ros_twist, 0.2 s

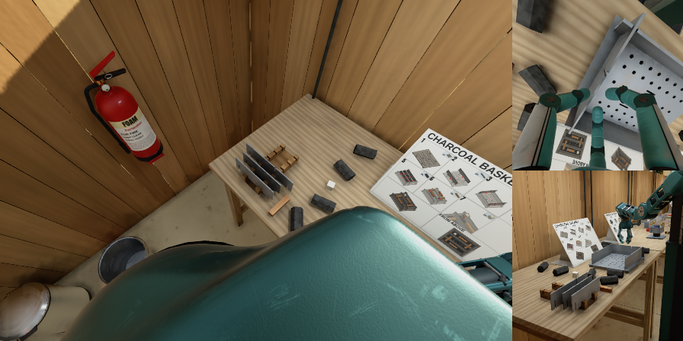R -292 -437 120, 1 2 -100, 100 0 1, 28, tips 0 -22 153, 20 11 152, -19 11 152. Base. Camera 80 -46 806, 38 -35 -86, -67 -74 0

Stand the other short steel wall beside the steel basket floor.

twist: {linear: {x: 0.000, y: -0.001, z: 0.065}, angular: {x: 0.00, y: 0.00, z: 0.00}}
gripper: {position: 0.028}
thumb: {thumb_x: 0.000, thumb_y: 0.000, thumb_z: 0.000}
index: {index_x: 0.000, index_y: 0.000, index_z: 0.000}
middle: {middle_x: 0.000, middle_y: 0.000, middle_z: 0.000}
cmd_vel: {linear: {x: 0.000, y: 0.000}, angular: {z: 0.00}}
